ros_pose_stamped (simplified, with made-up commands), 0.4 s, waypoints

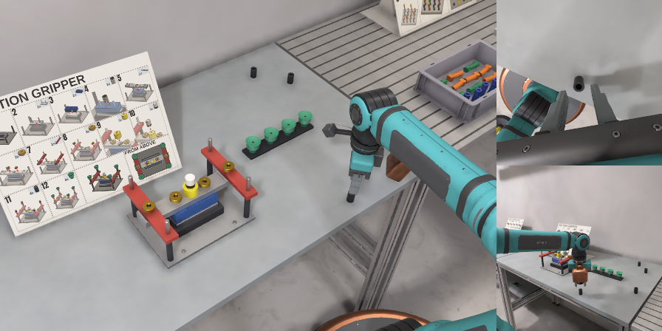R 367 -82 63, 0 0 -100, 65 -76 0, 35. Base. Camera -172 696 1031, 54 -45 -72, -60 -80 4
pose: {position: {x: 0.3671, y: -0.0817, z: 0.0630}, orientation: {x: -0.937, y: -0.349, z: 0.000, w: 0.001}}
gripper: {position: 0.0346}
base: {forward: 0.0000, left: 0.0000, turn_left: 0.000}

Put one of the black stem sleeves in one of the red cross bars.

pose: {position: {x: 0.3669, y: -0.0812, z: 0.0249}, orientation: {x: -0.937, y: -0.349, z: 0.000, w: 0.001}}
